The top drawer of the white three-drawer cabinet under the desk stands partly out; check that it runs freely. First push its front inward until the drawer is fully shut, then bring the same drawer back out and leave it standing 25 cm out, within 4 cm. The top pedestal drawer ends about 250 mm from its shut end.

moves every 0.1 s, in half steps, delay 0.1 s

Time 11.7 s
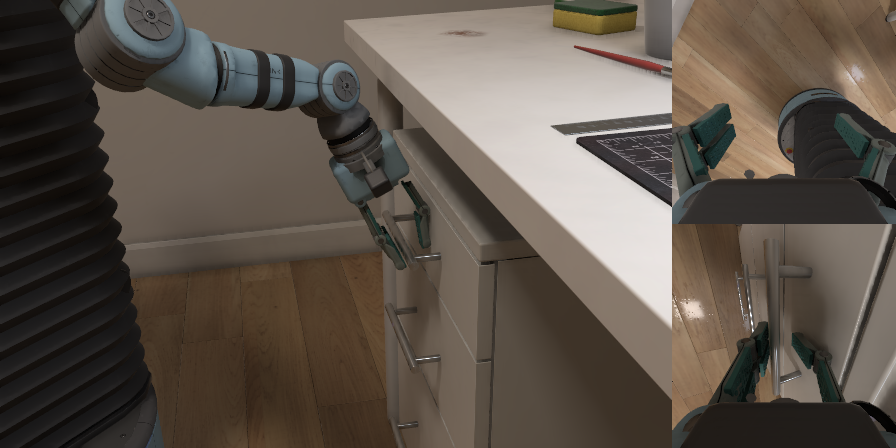C523 R518601469541591506590458513037e450526433 L374575573502600500580498440120e339535526

R500500500500500500494
R496500499
R488500499500500500479
R487500498
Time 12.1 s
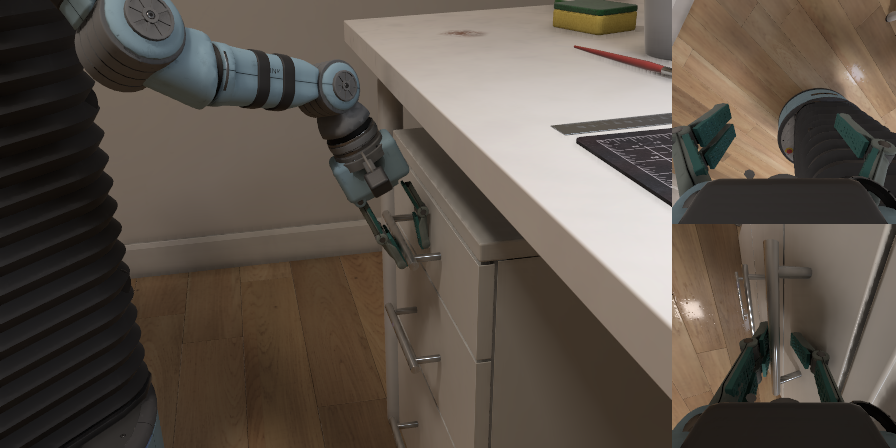C523 R518601469541591506590458513032e449526433 L374575573502600500580498440120e339535526

R490502497
R494498498
R497500500
hold
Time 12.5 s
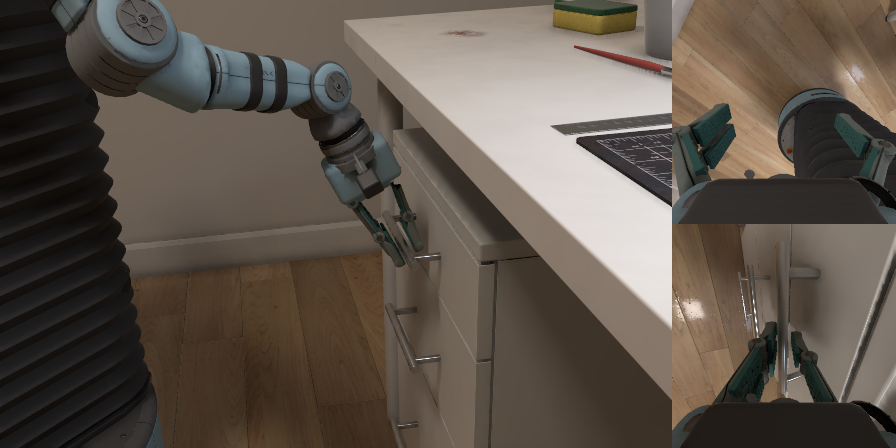C523 R516601469541591506590458512018e448527431 L374575573502600500580498440120e339535526

R500500500500500500482
hold
hold
hold
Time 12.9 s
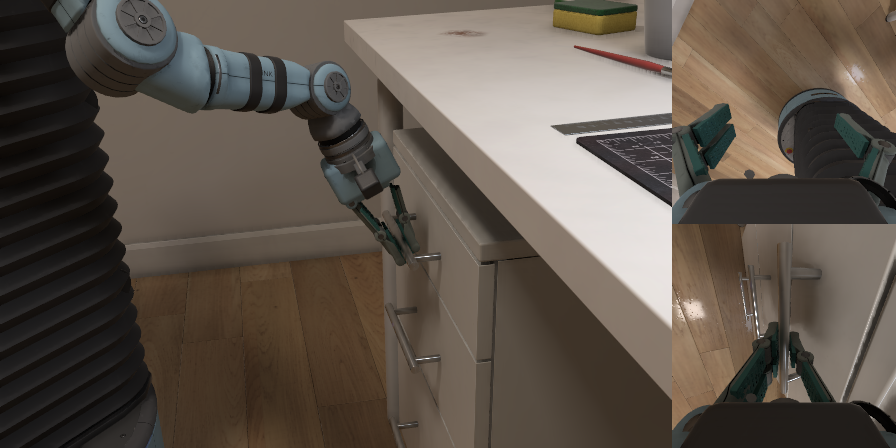C523 R516602469541591506590459512011e448527431 L374575573502600500580498440120e339535526

hold
hold
R498498499
R494498498
R488498496
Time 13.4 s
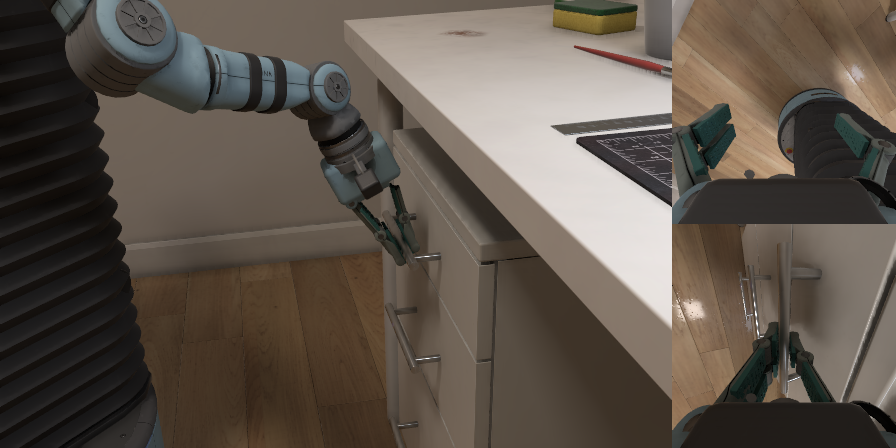C523 R516602469541591506590458512011e448527431 L374575573502600500580498440120e339535526

R482498494
R475498494
R470496493
R466496492
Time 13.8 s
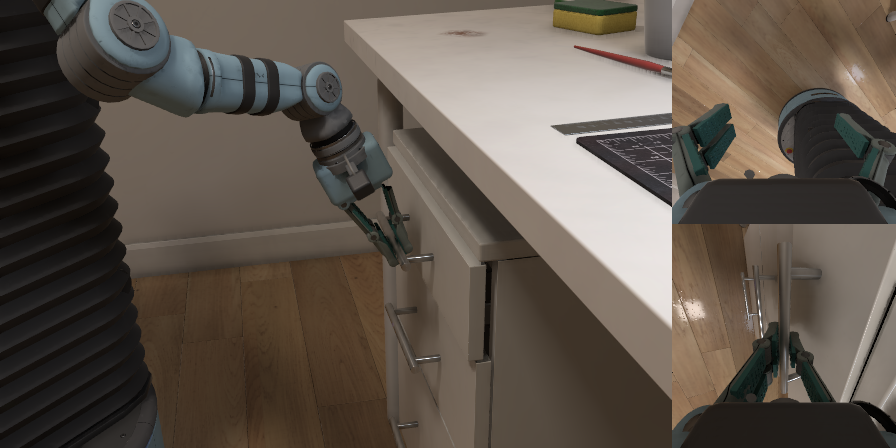C523 R513602468541591506590458512011e445528428 L374575573501600499580499440120e339535526

R463498493
R460498493
R456498492
R456498492
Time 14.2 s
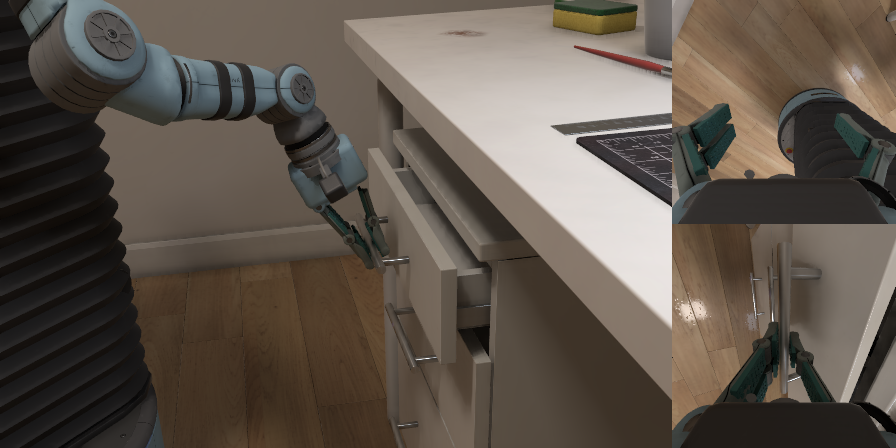C523 R505602467542591506590458512011e440529423 L374575573501600499580499440120e339535526

R454498491
R450498491
R449498492
R447498491
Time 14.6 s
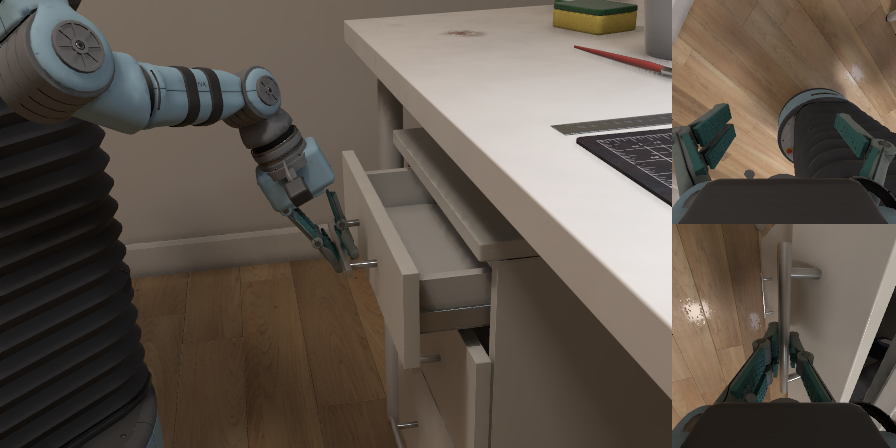C523 R495602466542591506590458512011e434529418 L374575573501600499580499440120e339535526

R450498491
R448498489
R445498490499500502500
R445498490
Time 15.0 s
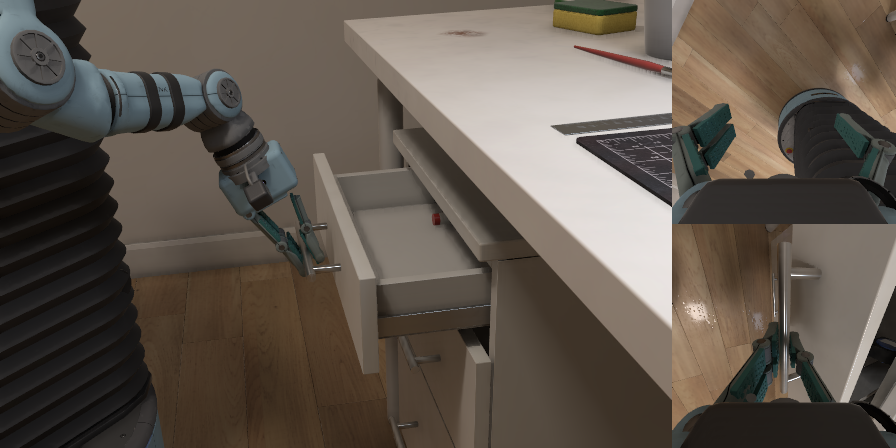C523 R483602464542591507590458512011e426530414 L374575573501600499580499440120e339535526

R445498490
R447498491
R452498492
R453498490
